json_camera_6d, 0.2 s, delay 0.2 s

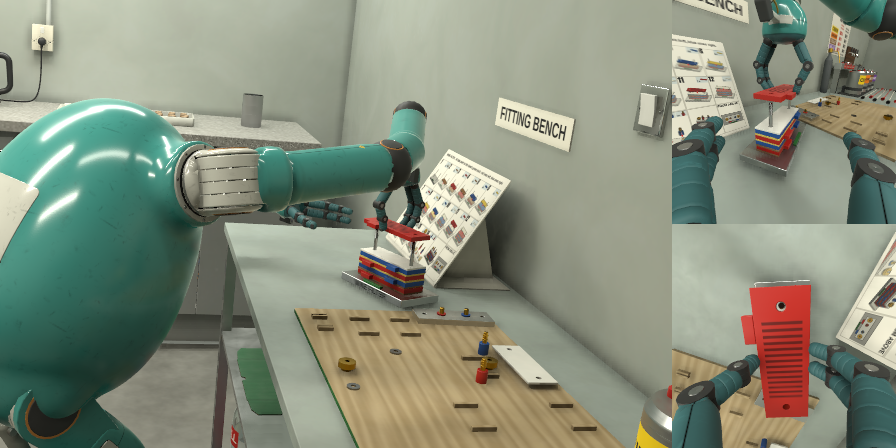R 132 -2 1846, -11 97 23, 79 -6 61, 52, tips 0 -35 146, 12 34 146, -12 34 146. L -16 -10 1932, 83 30 -48, -54 15 -83, 126, tips 0 75 145, 12 -74 147, -12 -74 147. Base. Camera 583, 11 -97 -24
{"right": {"position": [0.132, -0.002, 1.846], "rotation": [-0.604, -0.253, 0.756, 0.789, -0.057, 0.611], "gripper": 0.052, "thumb": [0.000, -0.035, 0.146], "index": [0.012, 0.034, 0.146], "middle": [-0.012, 0.034, 0.146]}, "left": {"position": [-0.016, -0.010, 1.932], "rotation": [0.177, -0.942, -0.285, -0.536, 0.151, -0.831], "gripper": 0.126, "thumb": [0.000, 0.075, 0.145], "index": [0.012, -0.074, 0.147], "middle": [-0.012, -0.074, 0.147]}, "base": [0.000, 0.000, 0.000]}

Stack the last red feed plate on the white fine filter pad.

{"right": {"position": [0.132, 0.001, 1.847], "rotation": [-0.605, -0.254, 0.755, 0.789, -0.059, 0.612], "gripper": 0.037, "thumb": [0.000, -0.029, 0.145], "index": [0.012, 0.030, 0.146], "middle": [-0.012, 0.030, 0.146]}, "left": {"position": [-0.016, -0.010, 1.932], "rotation": [0.177, -0.942, -0.285, -0.536, 0.151, -0.831], "gripper": 0.126, "thumb": [0.000, 0.075, 0.145], "index": [0.012, -0.074, 0.147], "middle": [-0.012, -0.074, 0.147]}, "base": [0.000, 0.000, 0.000]}
